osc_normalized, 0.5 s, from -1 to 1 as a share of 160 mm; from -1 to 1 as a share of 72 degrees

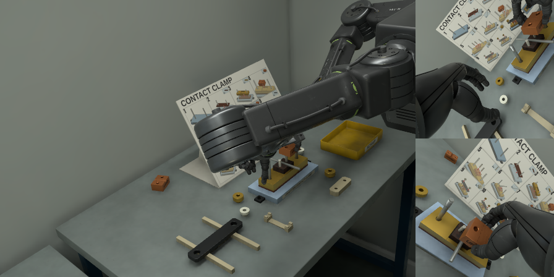R 444 -13 128, 4 0 -100, 100 -1 4, 34, tips 12 15 104, 20 62 105, 5 62 105, -8 34 50, -18 33 45. L 398 197 158, 3 -1 -100, -95 32 -4, 44, tips 13 -11 105, 20 -68 105, 5 -67 106, -9 -34 55, -18 -33 49. Base. Camera -259 972 832, 64 -60 -48, -72 -68 -11

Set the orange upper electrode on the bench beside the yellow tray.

[-0.284, -0.548, -0.188, 0.000, 0.000, 0.000, 0.51, 0.000, 0.000, 0.000, 0.000, 0.000, 0.000, 0.000, 0.000, 0.000, 0.001, 0.005, -0.010, -0.003, 0.006, -0.003, -0.009, -0.021, 0.005, 0.000, 0.000, 0.000, -0.10, 0.000, 0.000, 0.000, 0.000, 0.000, 0.000, 0.000, 0.000, 0.000, 0.000, 0.000, 0.000, 0.000, 0.000, 0.000, 0.000, 0.000, 0.000]
